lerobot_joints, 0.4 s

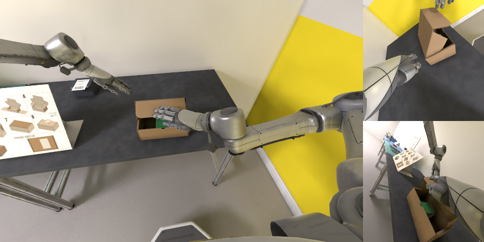R joints 57 64 -87 139 -2 -38 75, 484 -43 994, 25 32 -92, 55 73 40, 39, tips 31 105 101, 29 155 105, 4 166 110, -19 157 105. L joints 100 52 -130 61 -18 55 94, 727 262 1021, -2 22 -97, -16 96 22, 38, tips 30 -105 101, 29 -155 105, 5 -162 115, -19 -156 105. Torso joints 756. Base. Camera 136 -11 1453, 66 -10 -75, -15 -99 0
{"right_j1.pos": 56.6, "right_j2.pos": 63.9, "right_j3.pos": -86.8, "right_j4.pos": 139.1, "right_j5.pos": -1.8, "right_j6.pos": -38.5, "right_j7.pos": 74.7, "right_grip.pos": 38, "right_thumb_x.pos": 30.6, "right_thumb_y.pos": 105.1, "right_thumb_z.pos": 100.5, "right_index_x.pos": 29.3, "right_index_y.pos": 154.7, "right_index_z.pos": 104.8, "right_middle_x.pos": 4.2, "right_middle_y.pos": 166.2, "right_middle_z.pos": 110.0, "right_ring_x.pos": -19.4, "right_ring_y.pos": 156.5, "right_ring_z.pos": 105.2, "left_j1.pos": 100.0, "left_j2.pos": 51.6, "left_j3.pos": -130.1, "left_j4.pos": 61.3, "left_j5.pos": -17.8, "left_j6.pos": 55.0, "left_j7.pos": 93.9, "left_grip.pos": 36, "left_thumb_x.pos": 30.5, "left_thumb_y.pos": -104.7, "left_thumb_z.pos": 101.0, "left_index_x.pos": 28.6, "left_index_y.pos": -155.1, "left_index_z.pos": 104.7, "left_middle_x.pos": 4.9, "left_middle_y.pos": -162.2, "left_middle_z.pos": 114.6, "left_ring_x.pos": -19.4, "left_ring_y.pos": -156.1, "left_ring_z.pos": 105.4, "t1.pos": 756.5, "forward.pos": 0.0, "left.pos": 0.0, "turn_left.pos": 0.0}

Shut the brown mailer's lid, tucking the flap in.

{"right_j1.pos": 56.4, "right_j2.pos": 62.6, "right_j3.pos": -86.6, "right_j4.pos": 138.8, "right_j5.pos": -2.4, "right_j6.pos": -39.3, "right_j7.pos": 74.9, "right_grip.pos": 37, "right_thumb_x.pos": 30.6, "right_thumb_y.pos": 105.1, "right_thumb_z.pos": 100.6, "right_index_x.pos": 29.3, "right_index_y.pos": 154.8, "right_index_z.pos": 104.7, "right_middle_x.pos": 4.3, "right_middle_y.pos": 166.2, "right_middle_z.pos": 110.0, "right_ring_x.pos": -19.6, "right_ring_y.pos": 156.0, "right_ring_z.pos": 105.4, "left_j1.pos": 100.2, "left_j2.pos": 45.3, "left_j3.pos": -125.8, "left_j4.pos": 60.9, "left_j5.pos": -23.5, "left_j6.pos": 55.1, "left_j7.pos": 100.7, "left_grip.pos": 36, "left_thumb_x.pos": 30.7, "left_thumb_y.pos": -104.6, "left_thumb_z.pos": 101.0, "left_index_x.pos": 28.8, "left_index_y.pos": -154.4, "left_index_z.pos": 104.5, "left_middle_x.pos": 4.9, "left_middle_y.pos": -166.4, "left_middle_z.pos": 109.4, "left_ring_x.pos": -19.4, "left_ring_y.pos": -156.8, "left_ring_z.pos": 104.9, "t1.pos": 755.6, "forward.pos": 0.0, "left.pos": 0.0, "turn_left.pos": 0.0}
